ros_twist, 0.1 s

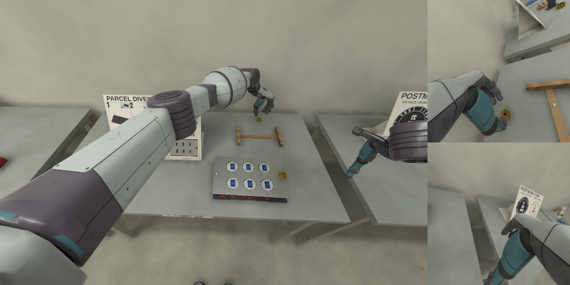R 491 -506 166, -1 -1 -100, 72 -70 0, 85, tips 21 -14 152, 22 129 153, 8 54 93. L 878 -234 71, -1 -1 -100, -50 87 0, 42, tips 22 -27 153, 34 -89 154, 9 -89 154. Base. Head 3 50. Camera 145 3 661, 64 3 -77, 4 -100 0

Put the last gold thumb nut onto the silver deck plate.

right_twist: {linear: {x: 0.000, y: 0.000, z: 0.000}, angular: {x: 0.00, y: 0.00, z: 0.00}}
right_gripper: {position: 0.085}
right_thumb: {thumb_x: 0.000, thumb_y: 0.000, thumb_z: 0.000}
right_index: {index_x: 0.000, index_y: 0.000, index_z: 0.000}
right_middle: {middle_x: 0.000, middle_y: 0.000, middle_z: 0.000}
left_twist: {linear: {x: 0.003, y: 0.004, z: -0.009}, angular: {x: 0.00, y: 0.00, z: 0.00}}
left_gripper: {position: 0.042}
left_thumb: {thumb_x: 0.000, thumb_y: 0.000, thumb_z: 0.000}
left_index: {index_x: 0.000, index_y: 0.000, index_z: 0.000}
left_middle: {middle_x: 0.000, middle_y: 0.000, middle_z: 0.000}
cmd_vel: {linear: {x: 0.000, y: 0.000}, angular: {z: 0.00}}
head: {pan: 0.00, tilt: 0.00}
